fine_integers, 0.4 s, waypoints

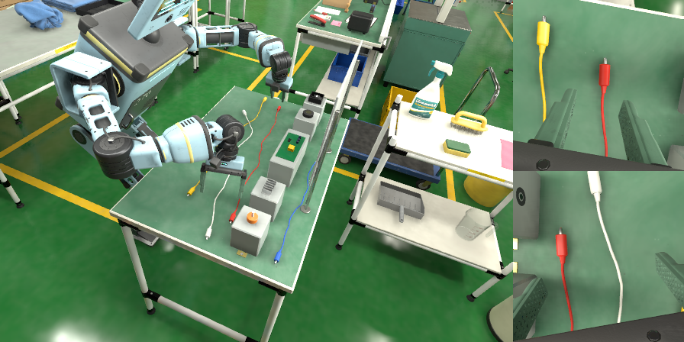R 572 -313 79, 5 -31 -95, -97 -25 3, 110. L 561 328 83, 0 31 -95, 100 -9 -3, 44. Base. Camera 837 -934 816, -18 70 -69, 93 34 10
57206,-31328,7907,22992,-17750,3427,11000,56123,32809,8329,-21406,-19423,-3151,4405,0,0,0

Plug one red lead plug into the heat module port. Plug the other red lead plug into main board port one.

57779,-32164,6769,21319,-19403,3719,11000,57030,33694,6810,-19481,-21018,-3409,4401,-10,-14,0
